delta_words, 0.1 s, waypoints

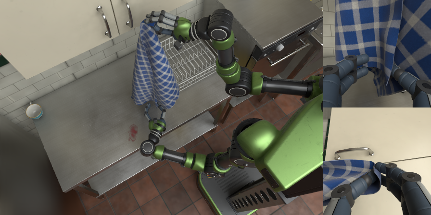R -56 689 627, -96 -14 25, 14 -99 -3, 0, tips 0 -4 146, 12 5 147, -12 5 148. L -75 1275 579, -19 0 98, 98 0 19, 26, tips 0 22 145, 12 -22 147, -12 -22 147. Camera 2360, -2 91 41, 100 3 0

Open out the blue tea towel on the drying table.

R down 1 tipaway 0t500523486i500481490m500481490 L right 1 tipaway 0 close 14t500492500i500508500m500508500
